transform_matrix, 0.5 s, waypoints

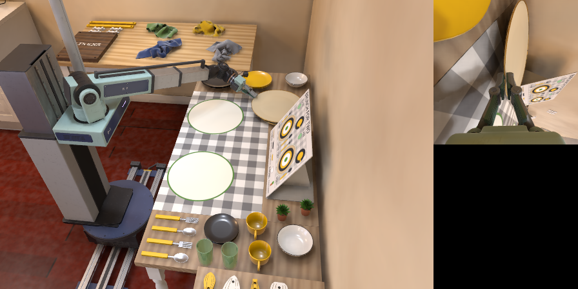R 777 392 38, 82 -40 -40, 36 -18 91, 3. Camera 855 -1214 1181, -13 72 -68, 99 14 -4
matrix: 0.439 0.364 0.822 0.777 0.899 -0.177 -0.401 0.392 0.000 0.914 -0.405 0.038; gripper: 0.003

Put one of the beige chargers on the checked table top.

matrix: 0.440 0.362 0.822 0.781 0.898 -0.178 -0.403 0.390 0.001 0.915 -0.403 0.036; gripper: 0.020
